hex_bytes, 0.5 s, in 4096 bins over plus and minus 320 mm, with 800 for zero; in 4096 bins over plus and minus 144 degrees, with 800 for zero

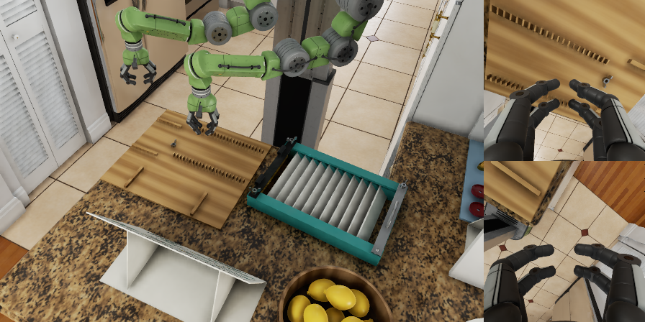R -360 934 1310, 0 100 0, -99 0 -17, 27, tips 18 -21 130, 18 22 131, -18 22 131, -18 -21 131. L -101 938 1055, 1 100 0, -100 1 7, 14, tips 18 15 147, 18 -15 146, -18 -15 146, -18 15 147. Base. Camera 1053, 2 72 69, 100 -3 0

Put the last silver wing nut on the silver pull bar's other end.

7FF803802800800800C9F80080080080080080080080080080080080072EA3284A8057FF910E51800800800800800800800800800800800800800800800
